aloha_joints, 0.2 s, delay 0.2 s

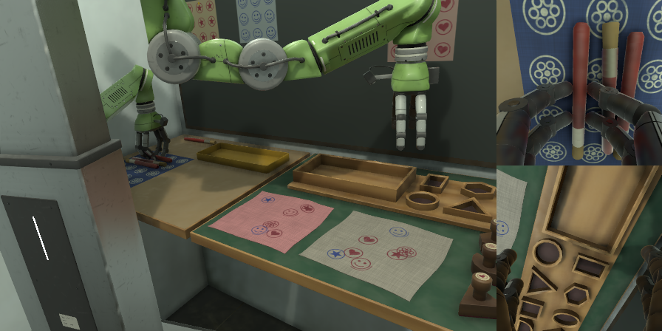R joints 70 1 67 44 123 144 49, 240 -639 147, 0 0 -100, 100 6 0, 126, tips 18 -74 147, 18 74 147, -18 74 147, -18 -74 147. L joints -12 -17 28 98 125 141 118, 394 131 20, 0 0 -100, -95 32 0, 14, tips 19 15 147, 18 -15 147, -18 -15 146, -18 15 146. Torso joints 717. Base. Camera -592 -600 398, 87 35 -35, 34 -94 -10
[-0.204, -0.291, 0.492, 1.708, 2.189, 2.460, 2.062, 0.11, 0.019, 0.015, 0.147, 0.018, -0.015, 0.147, -0.018, -0.015, 0.146, -0.018, 0.015, 0.146, 1.223, 0.009, 1.165, 0.767, 2.138, 2.521, 0.860, 1.00, 0.018, -0.074, 0.147, 0.018, 0.074, 0.147, -0.018, 0.074, 0.147, -0.018, -0.074, 0.147, 0.717, 0.000, 0.000, 0.000]

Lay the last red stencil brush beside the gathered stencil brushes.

[-0.209, -0.289, 0.667, 1.652, 2.035, 2.654, 1.925, 0.21, 0.019, 0.021, 0.147, 0.018, -0.021, 0.147, -0.018, -0.021, 0.146, -0.018, 0.021, 0.146, 1.222, 0.010, 1.159, 0.769, 2.142, 2.516, 0.864, 1.00, 0.018, -0.074, 0.147, 0.018, 0.074, 0.147, -0.018, 0.074, 0.147, -0.018, -0.074, 0.147, 0.718, 0.000, 0.000, 0.000]
